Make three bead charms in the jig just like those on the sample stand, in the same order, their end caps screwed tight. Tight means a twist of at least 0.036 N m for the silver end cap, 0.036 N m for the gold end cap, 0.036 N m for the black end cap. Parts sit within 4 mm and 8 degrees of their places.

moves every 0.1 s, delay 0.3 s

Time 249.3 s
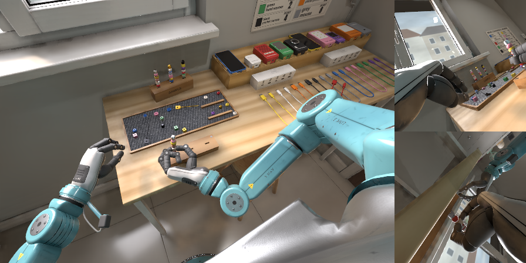C553 R484613324469492595405495468002t518534606i519557608m506545563e573577320 L446616320531559575500579438002t515462624i521445625m504444625e414602200

R499497502490502495500
R499498501490501495500
R499499501491501495500
R499500502491502495500
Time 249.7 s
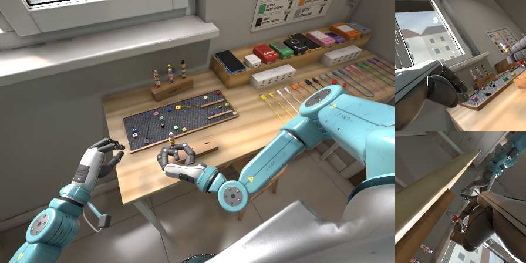C553 R483612325471506596404498471002t518534606i519557608m506545563e574574321 L446616320532559575500579438002t515462624i521445625m504444625e414602200

R499501502493502496500
R499501502496501498500
R500501502498500499500
R500502502
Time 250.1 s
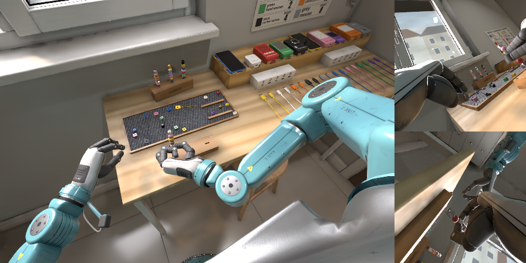C553 R483612325474521594404501473002t518534606i519557608m506545563e574571323 L446615320532559575500579438002t515462624i521445625m504444625e414602200

R499503502
R499503501
hold
hold
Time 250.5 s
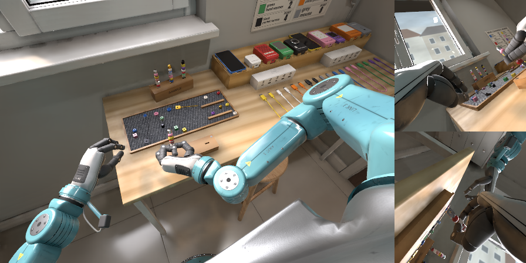C553 R483613326475526593403502474002t518534606i519557608m506545563e574570324 L446615320531559575500579438002t515462624i521445625m504444625e414602200

hold
R500500501
hold
R500500502
R500501503
hold
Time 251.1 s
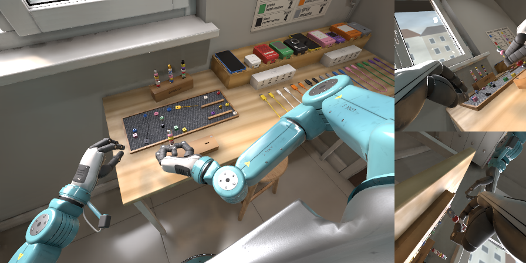C553 R482614326475526593404502474002t518534606i519557608m506545563e574571323 L446615320531559575500579438002t515462624i521445625m504444625e414602200

R499501501
hold
R499500500
hold
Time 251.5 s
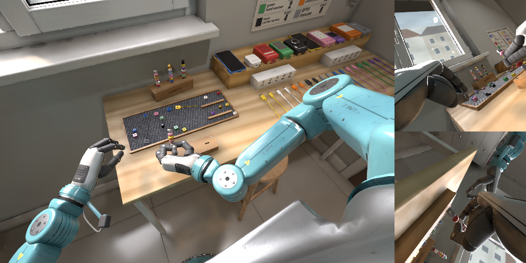C553 R482614327475526593403502474002t518534606i519557608m506545563e574570323 L446615320531559575500579438002t515462624i521445625m504444625e414602200

hold
R500501501
R500502502
R501502502
R501502501
R500502501
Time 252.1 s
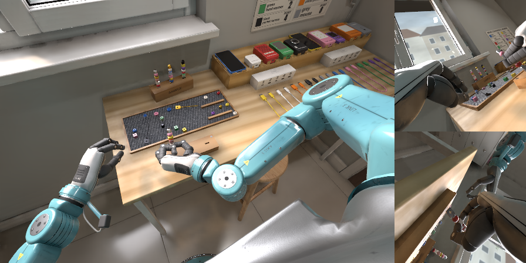C553 R482614327475526593403502474002t518534606i519557608m506545563e574570324 L446615320531559575500579438002t515462624i521445625m504444625e414602200

R499502501
hold
hold
Rt499504498
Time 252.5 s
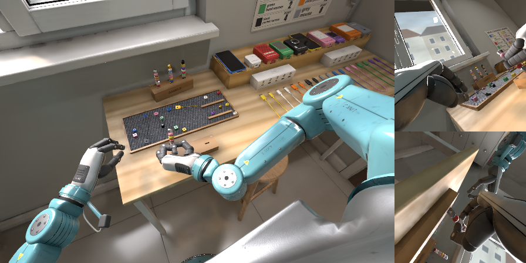C553 R482615328475526593403502474002t519534606i519557608m506545563e574571323 L446615320532559575500579438002t515462624i521445625m504444625e414602200

hold
hold
R501500500502500501500e497500500
R501500499505500501500
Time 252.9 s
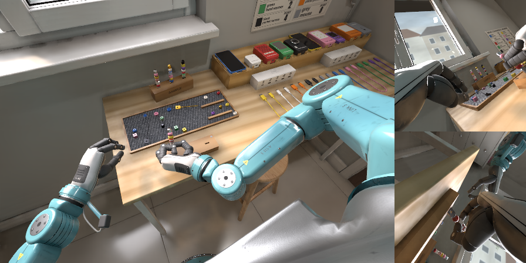C553 R482615328475526593403502474002t518534606i519557608m506545563e574571323 L446615320531559575500579438002t515462624i521445625m504444625e414602200

R501500497507500502500
R500499496508500502500
R501499495509500502500
R501500495510500502500
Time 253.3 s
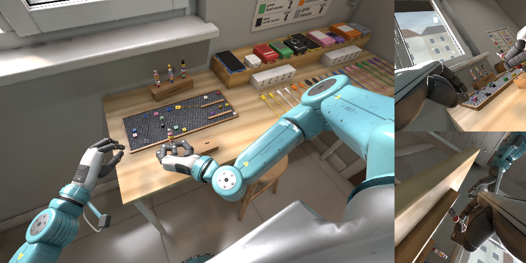C553 R482615328475522594403502474002t518534606i519557608m506545563e573571323 L446615320532559575500579438002t515462624i521445625m504444625e414602200

R502501496510500502500
R501500497510500502500
R500501497508500502500
R500501497507500502500
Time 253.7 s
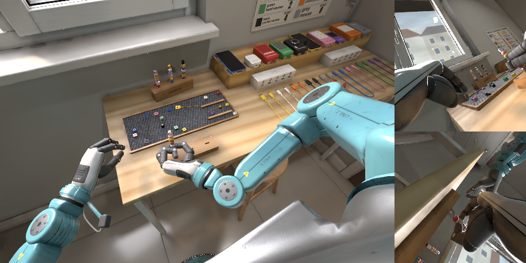C553 R483615326475510596403503474002t517534606i519557608m506545563e572575322 L446616320532559575500579438002t515462624i521445625m504444625e414602200

hold
hold
hold
R500500498501500500500
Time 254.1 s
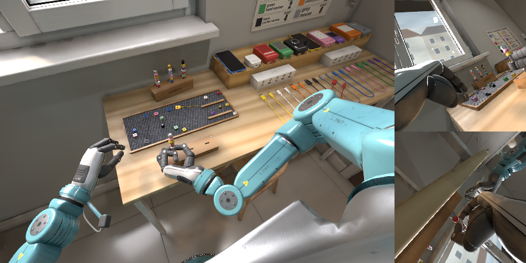C553 R483615325475497597403503475002t517534606i519557608m506545563e571578320 L446615320532559575500579438002t515462624i521445625m504444625e414602200

R501500497502500501500
R501501497502500501500
R500502498502500500500
R500502499502500500500
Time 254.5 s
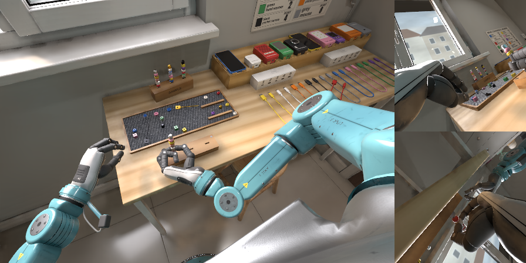C553 R483615325475496597403503475002t517534606i519557608m506545563e570578320 L445615320531559575500579438002t515462624i521445625m504444625e414602200

R500503499
R500503499
R500503500
Re497498502
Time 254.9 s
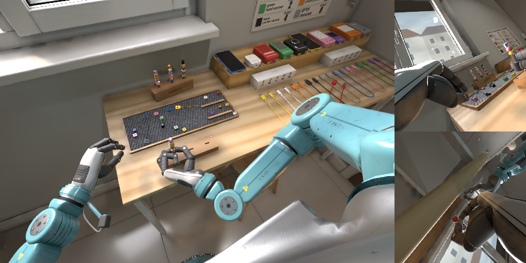C553 R483615324475492596403503475002t517534606i519557608m506545563e570579319 L445616320531559575500579438002t515462624i521445625m504444625e414602200

hold
hold
hold
Rt500502499i500498499
